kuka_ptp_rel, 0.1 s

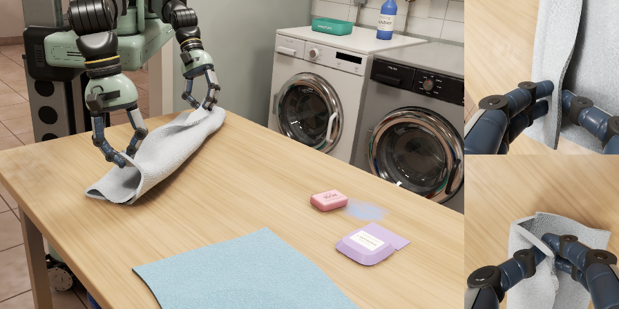R joints 76 92 268 11 -83 103, 277 -860 90, 23 -9 -97, -97 -3 -22, 0, tips 0 -3 145, 12 8 148, -12 17 144. L joints -64 84 128 -7 -45 53, 372 -450 58, 35 -52 -78, -88 10 -46, 4, tips 0 24 144, 12 5 144, -12 2 145. Torso joints 627. Camera 508 -1603 452, -5 91 -42, 100 8 5

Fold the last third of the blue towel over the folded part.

R: PTP_REL {A1 1.57, A2 -1.10, A3 -3.5, A4 2.84, A5 0.39, A6 -0.93}
L: PTP_REL {A1 -0.08, A2 -0.17, A3 -1.6, A4 0.03, A5 0.36, A6 -0.06}
L: GRIP(0.0)
L: SET_thumb({thumb_x 0.0, thumb_y -2.1, thumb_z -1.0})
L: SET_index({index_x 0.0, index_y 1.6, index_z -1.1})
L: SET_middle({middle_x 0.0, middle_y 1.5, middle_z -0.9})
